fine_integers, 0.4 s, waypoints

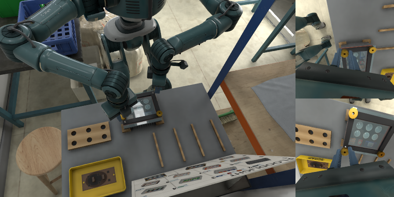R 467 -264 110, 0 1 -100, -20 98 1, 22. L 411 -85 110, 0 0 -100, 85 -53 0, 22. Base. Camera 759 -321 738, -44 24 -86, 44 90 3
46704,-26392,11043,3205,-31226,-102,2207,41054,-8506,10968,-27428,-15298,26,2206,0,0,0

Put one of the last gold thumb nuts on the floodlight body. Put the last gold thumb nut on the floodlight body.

47324,-26144,11209,4708,-31094,-196,23,39752,-9863,11360,-23972,-20382,104,17,-16,-11,-3
